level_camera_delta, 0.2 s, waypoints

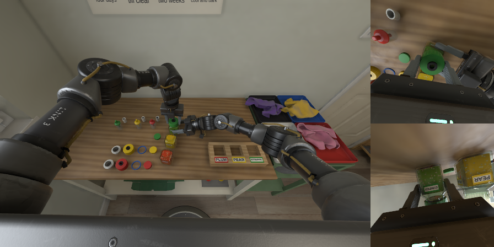R -53 632 471, -88 44 19, -21 0 -98, 58. L -64 584 474, 0 100 0, 99 0 -10, 56. Base. Camera 679, 0 79 62, 100 0 0

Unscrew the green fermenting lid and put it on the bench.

R500500500500500500487 L501499500500440500491 B500500500
